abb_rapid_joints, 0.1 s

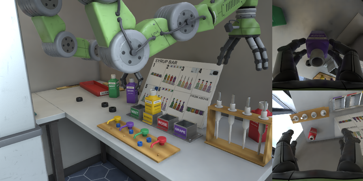R joints 12 18 82 18 105 165 11, 569 -304 1101, 0 0 -100, 16 99 0, 126, tips 18 -74 147, 18 74 147, -18 74 147, -18 -74 147. L joints 15 21 44 33 138 122 -118, 600 340 899, 0 0 -100, 50 -87 0, 60, tips 18 38 146, 18 -39 147, -18 -39 146, -18 39 146. Torso joints 749. Base. Camera -190 -641 1220, 62 74 -27, 76 -65 -3
T_ROB_R: MoveAbsJ [12.3,17.9,82.4,18.2,104.7,165.0,11.4], vmax, fine, tool0;
T_ROB_R: g_MoveTo 126.1;
T_ROB_R: Set_thumb [18.4,-73.8,146.7];
T_ROB_R: Set_index [18.4,73.6,146.7];
T_ROB_R: Set_middle [-18.4,73.6,146.7];
T_ROB_R: Set_ring [-18.4,-73.7,146.7];
T_ROB_L: MoveAbsJ [15.3,21.3,44.4,32.8,137.6,122.2,-117.5], vmax, fine, tool0;
T_ROB_L: g_MoveTo 60.3;
T_ROB_L: Set_thumb [18.4,37.5,146.4];
T_ROB_L: Set_index [18.4,-38.8,146.5];
T_ROB_L: Set_middle [-18.4,-39.3,146.4];
T_ROB_L: Set_ring [-18.4,38.8,146.4];
Set_torso [749.0];
Set_base [0.0,0.0,0.0];

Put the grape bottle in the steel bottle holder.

T_ROB_L: MoveAbsJ [15.3,21.5,44.1,32.8,137.8,121.9,-117.4], vmax, fine, tool0;
T_ROB_L: g_MoveTo 52.8;
T_ROB_L: Set_thumb [18.4,30.7,145.4];
T_ROB_L: Set_index [18.4,-28.0,145.0];
T_ROB_L: Set_middle [-18.4,-28.4,144.9];
T_ROB_L: Set_ring [-18.4,28.0,144.9];
Set_base [-0.1,0.2,0.0];
